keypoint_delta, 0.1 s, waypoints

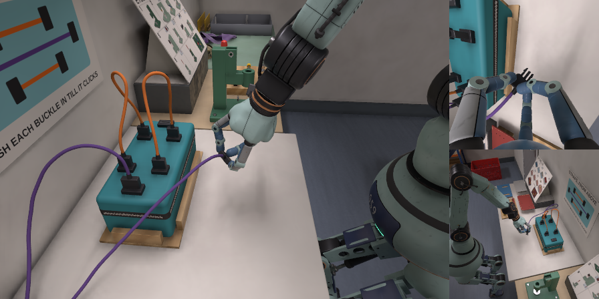R 10 370 467, -39 90 18, 79 43 -44, 18, tips 0 -23 145, -4 -2 132, -15 16 144. Base. Camera 499, 0 61 80, 100 0 0

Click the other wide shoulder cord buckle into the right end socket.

R502496525492499474467488487t501526486i500500500m518470481 B499500500
